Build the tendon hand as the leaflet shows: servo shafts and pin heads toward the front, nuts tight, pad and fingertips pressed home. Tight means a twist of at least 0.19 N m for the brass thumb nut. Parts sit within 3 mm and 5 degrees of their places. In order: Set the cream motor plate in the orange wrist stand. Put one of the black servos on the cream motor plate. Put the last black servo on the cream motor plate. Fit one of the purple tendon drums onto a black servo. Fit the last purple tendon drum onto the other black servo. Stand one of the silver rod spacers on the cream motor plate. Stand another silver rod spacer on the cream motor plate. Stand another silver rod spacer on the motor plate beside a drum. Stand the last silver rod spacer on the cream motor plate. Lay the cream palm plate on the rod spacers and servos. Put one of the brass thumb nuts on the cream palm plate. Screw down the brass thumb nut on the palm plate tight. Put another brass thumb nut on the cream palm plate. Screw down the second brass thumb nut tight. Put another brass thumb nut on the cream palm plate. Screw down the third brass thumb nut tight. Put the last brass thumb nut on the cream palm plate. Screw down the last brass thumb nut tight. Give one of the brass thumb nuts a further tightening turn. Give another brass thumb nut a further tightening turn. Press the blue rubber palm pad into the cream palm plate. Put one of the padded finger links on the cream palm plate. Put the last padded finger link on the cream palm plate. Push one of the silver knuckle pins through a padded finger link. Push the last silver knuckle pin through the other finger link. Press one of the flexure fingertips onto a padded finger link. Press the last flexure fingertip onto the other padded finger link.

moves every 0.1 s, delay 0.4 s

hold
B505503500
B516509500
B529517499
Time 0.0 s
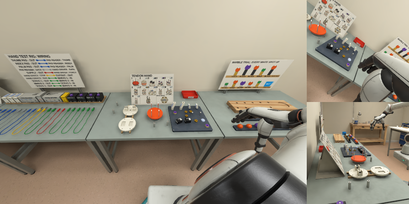C539 R610611321498600501501499600136t521485675i530648677m506649678r482650673l460647646e520538248

B539522499
B541523499
B537521499
B526515500
hold
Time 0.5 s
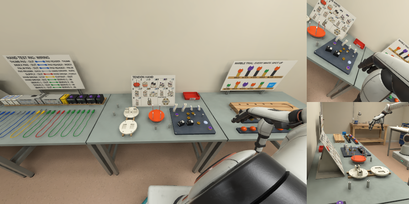C539 R610611322498600501501499600136t521485675i530648677m506649678r482650673l460647646e521538247

hold
hold
hold
hold
hold
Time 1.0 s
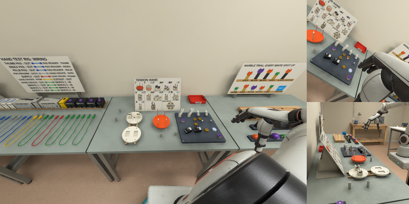C539 R610611321498600500501500600136t521485675i530648677m506649678r482650673l460647646e520538248

hold
R499482502500503500500
R497463506500507500500
R490451515500510500500
R482450525500512500500
R473458537500512500500
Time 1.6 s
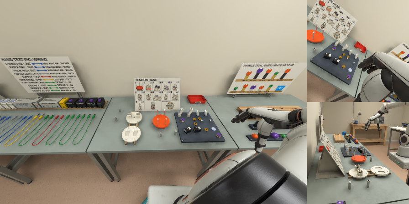C539 R610611321498600501501499600136t521485675i530648677m506649678r482650673l460647646e520538248

R467470544500511499500
R463483547501511500500
R462491547502511500500
R460499548502511500500
R460506548502510500500
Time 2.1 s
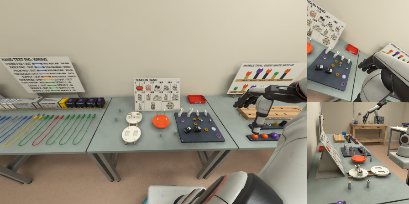C539 R601586335498600500522501597136t521484675i530649677m506649678r482650673l460647646e518539241

R459510548501510500500
R456512548501511500500
R454513547502512500500
R452513545502512501500
R452514543501512501500
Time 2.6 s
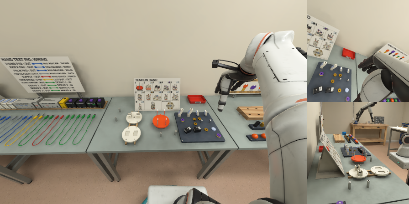C539 R582584358499600500541500591136t521484675i530649677m506649678r482650673l460647646e526539238

R451514541501512501500
R448515538501512501500
R446516532501511501500
R444517525500511501500
R439517519500512501500
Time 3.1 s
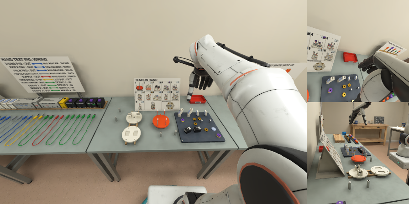C539 R554591386499600501563500578136t521484675i530649677m506649678r482650673l460647646e535537259

R437518510500512501500
R439519496500512501500
R441519483500512501500
R444517472500511501500
R445515464499511501500
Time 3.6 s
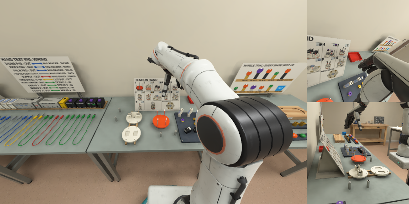C539 R527599401500600502578499562136t521484675i530649677m506649678r482650673l460647646e530540277

R447513458499512501500
R448515455498512501500
R450520454498512501500
R454526457498512501500
R456531460498512502500
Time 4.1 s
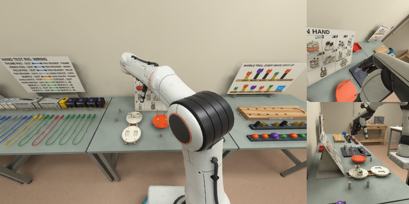C539 R491609390501600504591498540136t521484675i530649677m506649678r482650673l460647646e516544284

R461539465498512502500
R470548472498511501500
R481550481498510501500
R491542491498508502500
R498528497498505502500
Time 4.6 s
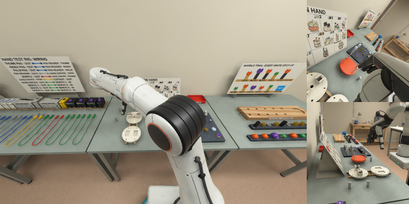C539 R466620370501600504598498520136t521484675i530649677m506649678r482650673l460647646e507547285

R502513499
R502502500
hold
hold
hold
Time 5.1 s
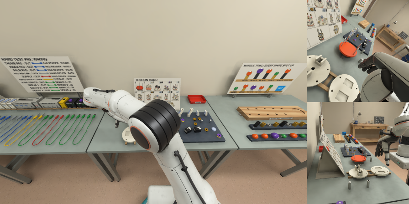C539 R456643362502600503600498503136t521484675i530649677m506649678r482650673l460647646e497553289

hold
R502499499
R503498498
hold
R501499499
hold
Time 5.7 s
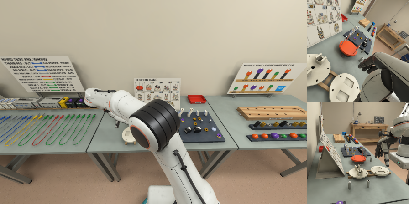C539 R456644362501600502600499503136t521484675i530649677m506649678r482650673l460647646e498553290

hold
R501503500e499505501
R501511500e499513501
R501519499e499520501
R501522499e499522501
R501521499e499521500
R501515499e500519500
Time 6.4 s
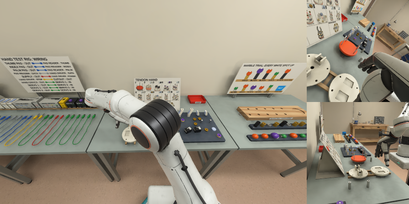C539 R456644362500600502600499503136t521484675i530649677m506649678r482650673l460647646e498554290

R501507499
hold
hold
hold
hold
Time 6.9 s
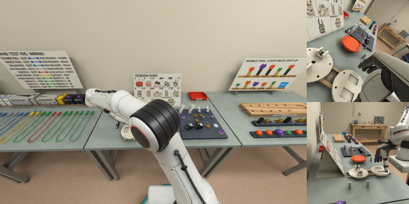C539 R456644362501600502600499503136t521484675i530649677m506649678r482650673l460647646e498553289

R501510500500501500500
R502521500
R502524500
R502518500
R501509499
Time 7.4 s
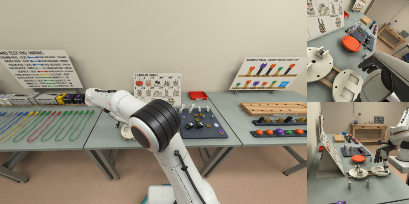C539 R456644362500600502600499503136t521484675i530649677m506649678r482650673l460647646e498553289

hold
hold
hold
Rt500502501i500498501m500497500r500497500l500498501
Rt500504501i500495501m500495500r500495500l500497502
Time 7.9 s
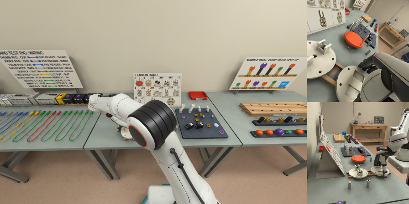C539 R457654362501600502600499502136t521484675i530649677m506649678r482650673l460647646e496555292

Ri500498500m500495500r500495500
Rt500503501i500502499m500495500r500495500
R501500500m500495500r500495500l500499501
Rm500495500r500495500l500498501
Rt500499500m500495500r500495500l500497502
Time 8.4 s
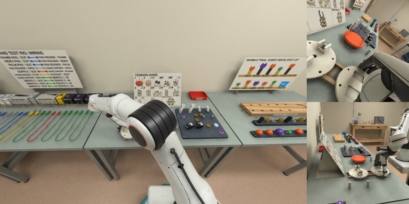C539 R456654362501600502600499502136t521486676i530644678m506645678r482646673l460645647e496555291

Rm500495500r500495500l500495502
Rt500508502i500499500m500499500r500499500l500498501
R500499499t501523506i500494502m500497501r500501500
R500493499t501536506i500488503m500493500
R501487499t501538506i500485503m500491500
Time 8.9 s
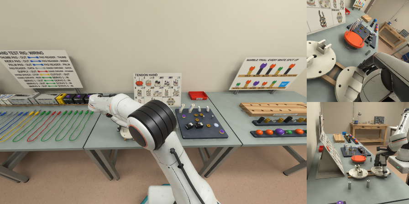C539 R457654362501600502600499502136t521484675i530644678m506639678r482638673l460641649e496555292

R501482499t500535505i499481504m500487500r500499500l500499501
R500482499t500533504i499480504m500485500
R500488499t499532504
hold
hold
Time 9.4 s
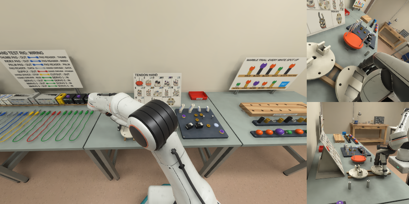C539 R456650362501600502600499502131t522491677i530645678m506641678r482638673l460639650e497554291

hold
hold
R504484501
R509468503
R518458508
R526458512
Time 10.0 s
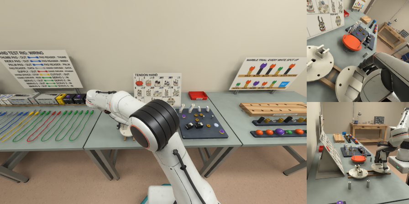C539 R456647362501600502600499502131t521490677i529643678m505640678r482637673l461636652e497553290

R534464516499500500500
R541470518
R545479520
R546483521
R547486522499500499500
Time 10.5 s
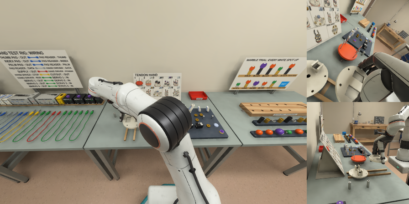C539 R465629366500600502600500502131t521490677i529643678m505640678r482637673l461636652e503550288

R547487521
R546487522
R545487522
R542496521500500500500
R539506518
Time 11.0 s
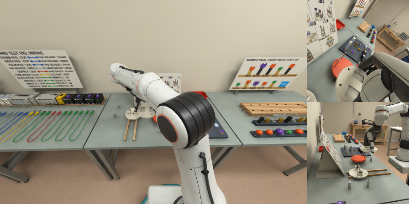C539 R489619377500600499600500502131t521490677i530643678m505640678r482637673l461636652e513546287

R525519510500500499500
R510525502
R501518499
hold
R500499499
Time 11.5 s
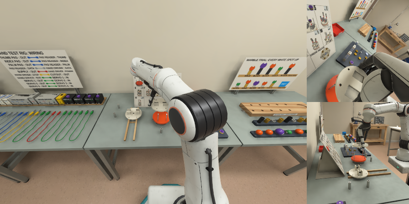C539 R512618388499600498600501502131t521490677i530643678m505640678r482637673l461636652e520545290

hold
hold
hold
R502504499501500501500
R503508500
R503506500
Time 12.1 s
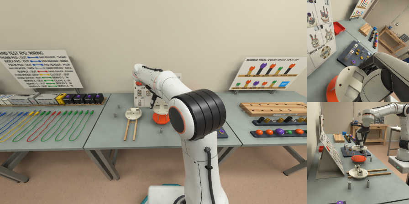C539 R512624388500600499600500502131t521490677i530643679m505640678r482637673l461636652e520546291

R503501501501500500500
hold
R500498500
hold
R500499499
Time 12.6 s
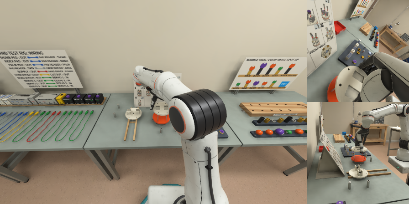C539 R513627389499600499600501502131t521490677i530643679m505640678r482637673l461636652e521546291

R500499498
R501499498t500532505m502486501
R502499498
R503499499
R501501500
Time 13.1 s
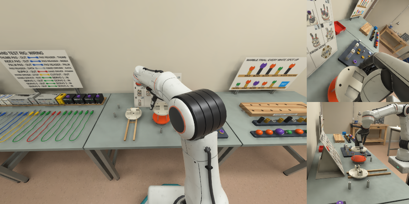C539 R513627389499600500600501502131t521490677i529643679m505640678r482637673l461636652e521546291

R500502500
R500502500
hold
Rt502532505
hold
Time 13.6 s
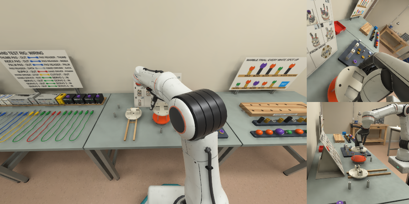C539 R513628389499600500600501502131t520489676i530643679m506640678r482637673l461636652e521546291

hold
R501502500
R501505500500501500500
R501505499
hold
R501501500
R500502503
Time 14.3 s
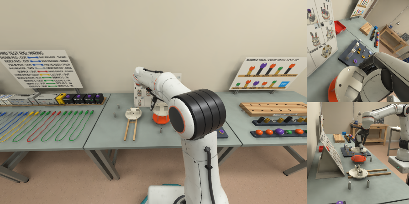C539 R513629389499600500600501502131t520489677i530643679m506640678r482637673l461636652e520546292

R499502502
R499502500t505532505i499482503m501486500
R501502500
R504503500
R503504500
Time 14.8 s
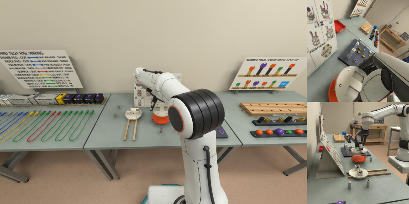C539 R513630389499600500600501501131t519489676i529643679m505640678r482637673l461636652e520546292

R501506500500500500500
hold
hold
R501501500
R501497500
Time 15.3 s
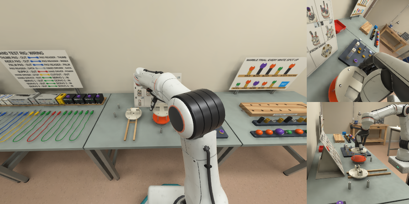C539 R513630389499600500600501501131t520488676i529641679m505639678r482637673l461636652e520546292

R501496501
hold
hold
hold
R501500500
R501502500500500500500
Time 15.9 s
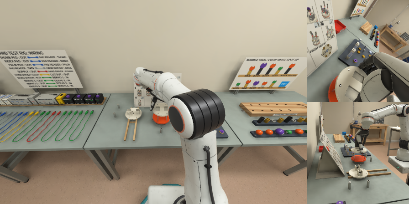C539 R513629389499600500600501502130t520488676i529641679m505639678r482637673l461636652e520546292

R501502499t505532505
R502501498
R502501501500500500500
R501501504
R500500502
R499501500
R502501499
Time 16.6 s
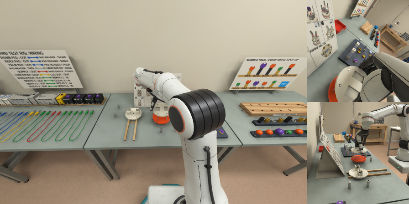C539 R513630389499600500600501502131t522488676i529641679m505639678r482637673l461636652e521546292

R505502500
R503504500
R501505500
R500506500
hold
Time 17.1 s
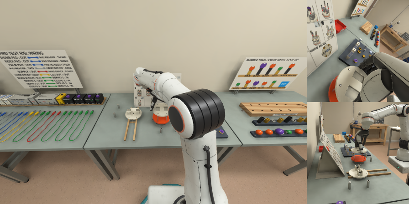C539 R513630389498600500600502502131t521488676i529641679m505639678r482637673l461636652e521546292

hold
R500500500
R500495500
R500495500
hold
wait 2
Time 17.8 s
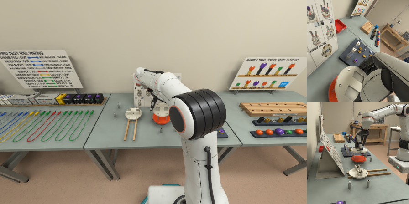C539 R513630389498600500600502502130t521488676i529641679m505639678r482637673l461636652e521546292

R501499500500500500500t502532505
R502501500500499500500
R502501499
R502500498
R501500501
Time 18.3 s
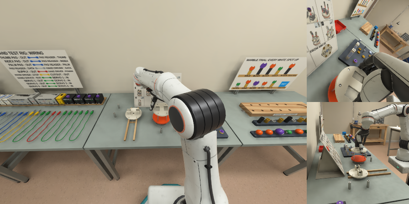C539 R513629389499600499600501502130t521488676i529641679m505639678r482637673l461636652e520546292

R501500504
R500500502
R499500500
R501501499
R504502499
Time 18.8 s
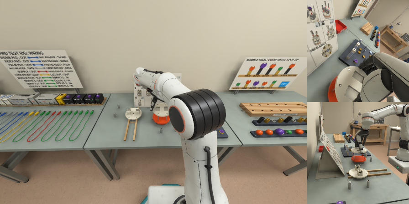C539 R513630389499600499600501503130t521488676i529641679m505639678r482637673l461636652e521546292

R503504500
R500505500t501532505
hold
R500506500
hold
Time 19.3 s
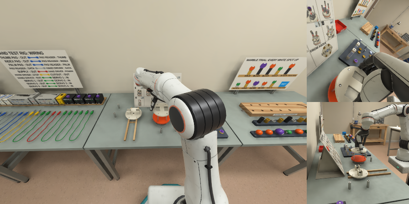C539 R513630389499600500600501503131t521488676i529641679m505639678r482637673l461636652e521546292

hold
R501500499
R501496499
R501496499
hold
R501497500
hold
Rt500531505
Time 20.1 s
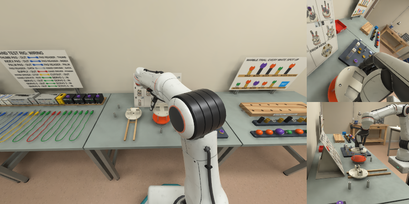C539 R513629389499600499600501503130t521488676i529641679m505639678r482637673l461636652e521546291

R501501500
R501503500499500500500
R501502499
R501501497
R501501500
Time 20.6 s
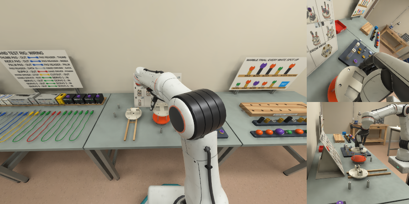C539 R513629389499600499600501503130t521488676i529641679m505639678r482637673l461636652e521546291

R501501503
R500500503
R499500500500499500500
R502500499
R505500498
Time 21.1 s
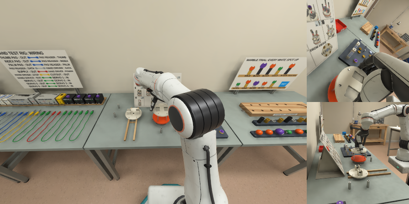C539 R513630389499600498600501503130t520488676i529641679m505639678r482637673l461636652e520546292

R504501499
R501503499
hold
hold
R501499500
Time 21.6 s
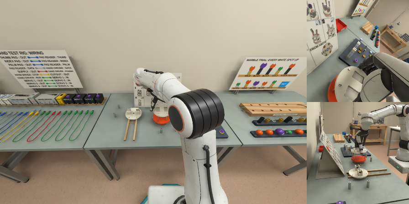C539 R514631389499600498600501503130t521487676i529640679m505638678r482637673l461636652e521546292

hold
R501501500
R501510500
R501520501
R502526501501499500500
R502525500
R502521500
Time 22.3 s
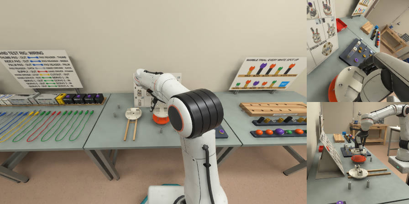C539 R513632389499600498600501503130t521487676i529640679m505638678r482637673l461636652e520546293

R502517500501500500500
R502508500t499532505i500486503m502489501
hold
hold
R502502500500499500500t500516504i500492502m501494501l500501500
